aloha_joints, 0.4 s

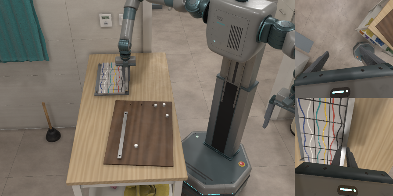R joints 43 89 -93 110 -113 45 -15, 309 -577 55, 0 0 -100, -71 70 0, 19. L joints 86 67 -61 100 93 -115 33, 539 487 477, 0 0 -100, 0 -100 0, 128. Torso joints 894. Base. Camera 1397 626 1262, -56 -52 -65, -68 73 0
[1.499, 1.175, -1.061, 1.740, 1.621, -2.011, 0.569, 1.00, 0.753, 1.561, -1.615, 1.928, -1.968, 0.779, -0.258, 0.15, 0.894, 0.000, 0.000, 0.000]

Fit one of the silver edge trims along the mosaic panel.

[1.498, 1.175, -1.061, 1.740, 1.621, -2.011, 0.569, 1.00, 0.738, 1.540, -1.623, 1.906, -1.986, 0.760, -0.245, 0.07, 0.894, 0.000, 0.000, 0.000]
